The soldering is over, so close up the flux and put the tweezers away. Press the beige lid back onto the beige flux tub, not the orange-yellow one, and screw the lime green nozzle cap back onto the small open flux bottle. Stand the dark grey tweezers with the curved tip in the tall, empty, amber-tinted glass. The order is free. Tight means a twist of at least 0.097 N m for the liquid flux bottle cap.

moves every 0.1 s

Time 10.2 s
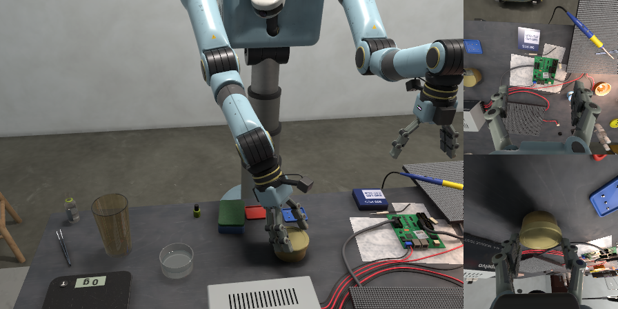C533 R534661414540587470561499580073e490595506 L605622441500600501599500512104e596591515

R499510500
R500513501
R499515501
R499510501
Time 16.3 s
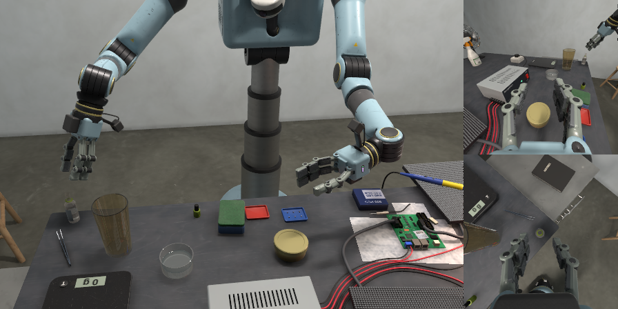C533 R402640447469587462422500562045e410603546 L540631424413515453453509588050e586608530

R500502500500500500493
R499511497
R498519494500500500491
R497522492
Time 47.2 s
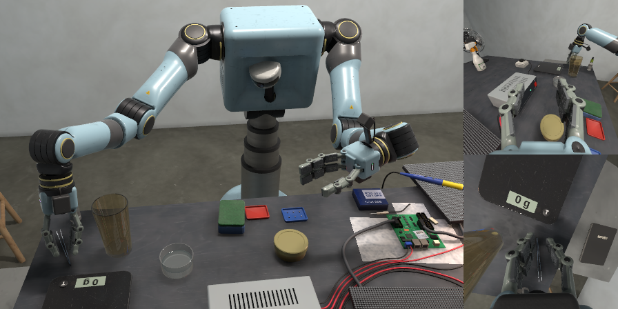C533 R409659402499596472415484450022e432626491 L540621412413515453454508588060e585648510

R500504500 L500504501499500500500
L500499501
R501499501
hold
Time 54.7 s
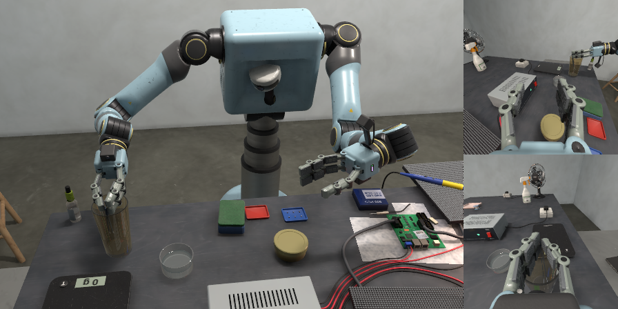C533 R434636411512523403401500487007e402647538 L540621412413515453453509588060e585651509

hold
R500499501
hold
hold
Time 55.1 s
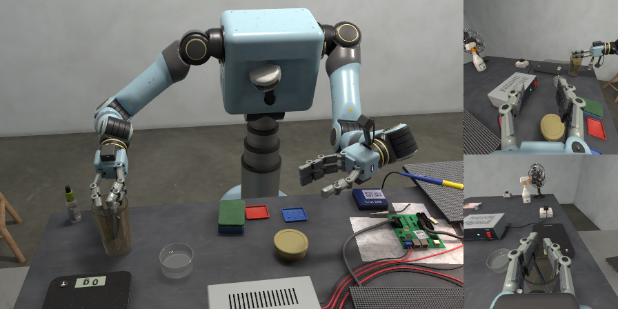C533 R434635411512523403401500487010e402647538 L540621412413515453454509588060e585651509

hold
R500486504
R499472507499500500510
R499462511
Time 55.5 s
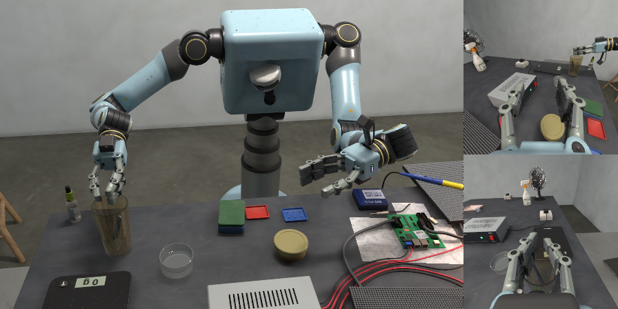C533 R433628413512522403401500487016e399643538 L540621412413515453454509588060e585651509

R499460514500500500538
R500457517
R500456519
R501468515
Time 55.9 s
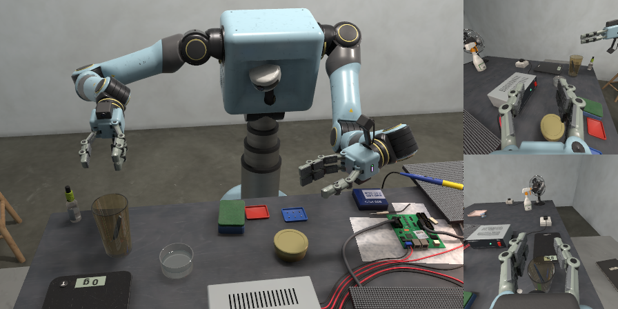C533 R433611420512523403401500488050e388620541 L540621412413515453454509588060e585651509

R502485507
hold
hold
hold
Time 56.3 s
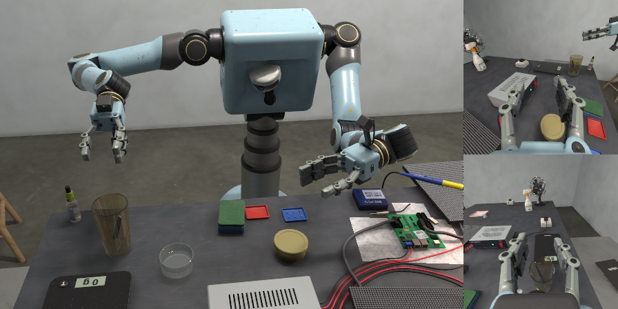C533 R433610421512523403401500487050e386611543 L540622412413515453453509588060e585651509

L500499501
hold
hold
hold
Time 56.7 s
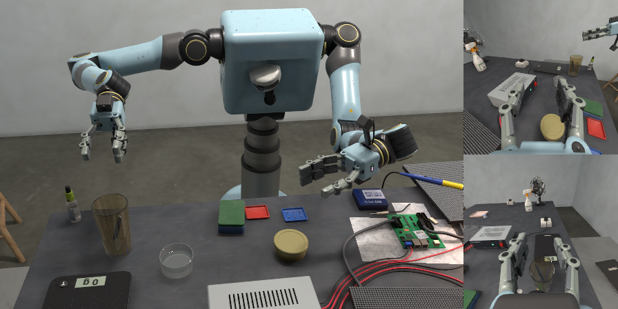C533 R433610421512523403401500487050e386611543 L540622412413515453454509588060e585651509

hold
hold
hold
hold
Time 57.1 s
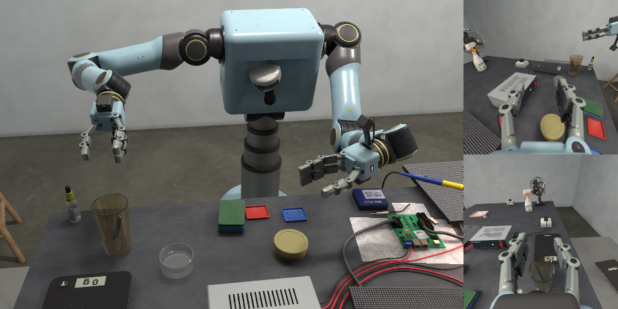C533 R433610421512523403401500487050e386611543 L540622412413515453454509588060e585651509

hold
hold
hold
hold
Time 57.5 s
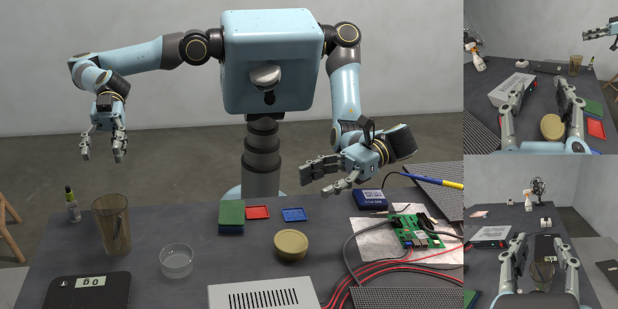C533 R433610421512523403401500487050e386611543 L540622412413515453454509588060e585651509

done
